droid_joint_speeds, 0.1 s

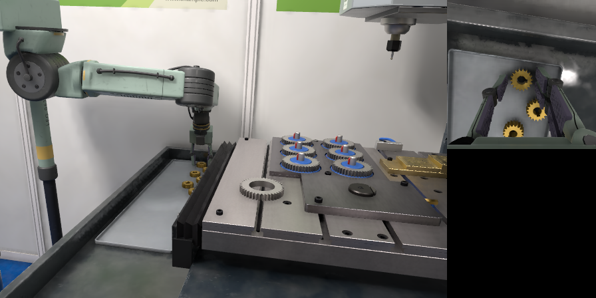R joints -9 88 -105 96 -96 61 9, 509 493 668, -3 24 -97, 99 13 0, 48. Torso joints 605. Base. Camera 774 -747 1111, -14 95 -29, 99 16 4

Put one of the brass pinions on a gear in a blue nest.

[0.00, 0.00, 0.00, 0.00, 0.00, 0.00, 0.00, 0.78, 0.000, 0.000, 0.000, 0.00]
